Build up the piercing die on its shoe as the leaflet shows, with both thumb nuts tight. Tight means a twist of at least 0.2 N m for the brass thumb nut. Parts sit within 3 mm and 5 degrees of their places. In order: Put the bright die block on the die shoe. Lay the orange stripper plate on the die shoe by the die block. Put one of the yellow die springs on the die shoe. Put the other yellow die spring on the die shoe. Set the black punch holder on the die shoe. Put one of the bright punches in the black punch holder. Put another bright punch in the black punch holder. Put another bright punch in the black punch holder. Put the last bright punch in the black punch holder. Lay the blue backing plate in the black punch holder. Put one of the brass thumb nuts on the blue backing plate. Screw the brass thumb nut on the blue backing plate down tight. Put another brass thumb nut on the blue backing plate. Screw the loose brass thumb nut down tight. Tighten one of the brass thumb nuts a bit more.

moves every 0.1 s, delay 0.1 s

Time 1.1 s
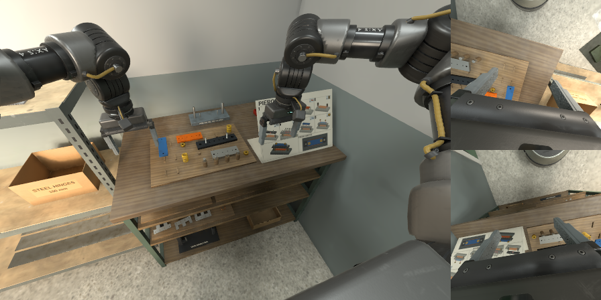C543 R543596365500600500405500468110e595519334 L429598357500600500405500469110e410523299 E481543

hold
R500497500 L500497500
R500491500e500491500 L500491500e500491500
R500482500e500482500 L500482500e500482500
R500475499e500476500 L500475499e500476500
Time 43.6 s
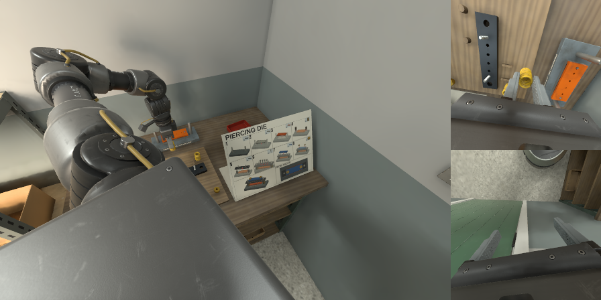C548 R642593233500600500439500579110e630517174 L438650398500600500463500593027e401549357 E552548

L517490555
L517490555501499501500e545517527
L517491554
L514492545
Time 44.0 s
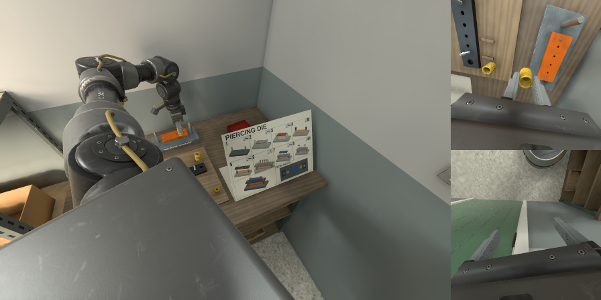C548 R642593233500600500439500579110e630518174 L445646420501600499462501592027e417558367 E552548

L511495534501500501500e548504519
L509495530e552501517
L507497527501500500500e562503516
L505503520e562508511
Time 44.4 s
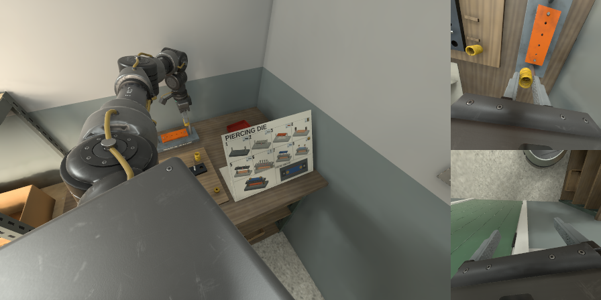C548 R642594233500600500439500579110e630517174 L450644434501600499462501592027e438560375 E552548

L503506516501500501500e550511505
L501504511e527508502
Le510504500
hold
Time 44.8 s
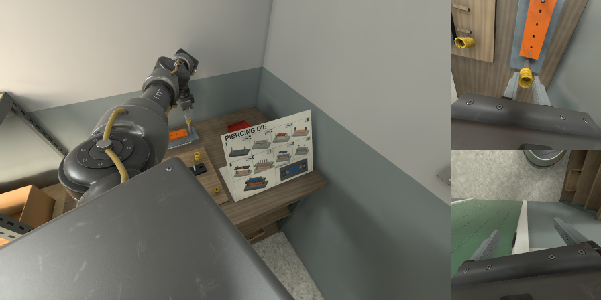C548 R642594233500600500439500579110e630517174 L451646439500600500462500592027e457563378 E552548

L499499500
hold
hold
L501503501500500501500
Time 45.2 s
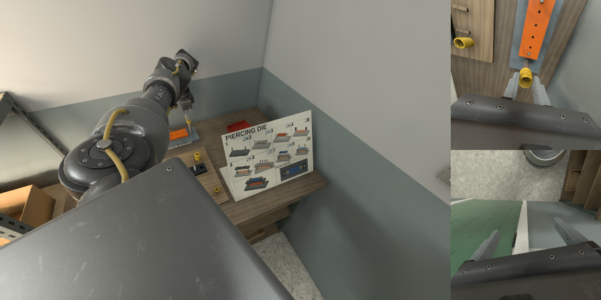C548 R642594233500600500439500579110e630517174 L451646439501600500461500592027e459564378 E552548

L501506501
L500511500500500501500
L499516500
L500523500
